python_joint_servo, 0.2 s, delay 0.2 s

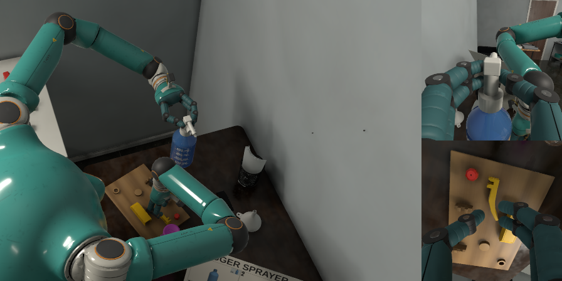R joints 88 36 -87 109 71 -76 -104, 370 -27 753, 0 0 -100, -95 -31 0, 17, tips 0 -18 145, 12 17 147, -12 17 147. L joints 103 63 -105 88 31 63 144, 492 37 1051, -18 -98 4, -98 18 0, 13, tips 0 15 145, 12 -15 147, -12 -14 146. Torso joints 444. Base. Camera -138 -643 2300, 42 39 -82, 78 -62 11
right.servo_j([1.527, 0.637, -1.511, 1.905, 1.235, -1.335, -1.811])
right.gripper.move(0.017)
right.move_thumb(0.000, -0.018, 0.145)
right.move_index(0.012, 0.017, 0.147)
right.move_middle(-0.012, 0.017, 0.147)
left.servo_j([1.799, 1.102, -1.841, 1.542, 0.534, 1.106, 2.519])
left.gripper.move(0.013)
left.move_thumb(0.000, 0.015, 0.145)
left.move_index(0.012, -0.015, 0.147)
left.move_middle(-0.012, -0.014, 0.146)
torso.move(0.444)
base.move(0.000, 0.000, 0.000)

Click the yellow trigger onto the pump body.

right.servo_j([1.478, 0.599, -1.550, 1.840, 1.167, -1.294, -1.822])
right.gripper.move(0.013)
right.move_thumb(0.000, -0.016, 0.145)
right.move_index(0.012, 0.015, 0.146)
right.move_middle(-0.012, 0.015, 0.146)
left.servo_j([1.800, 1.103, -1.841, 1.543, 0.534, 1.105, 2.519])
left.gripper.move(0.000)
left.move_thumb(0.000, -0.013, 0.130)
left.move_index(0.012, 0.012, 0.134)
left.move_middle(-0.012, 0.009, 0.135)
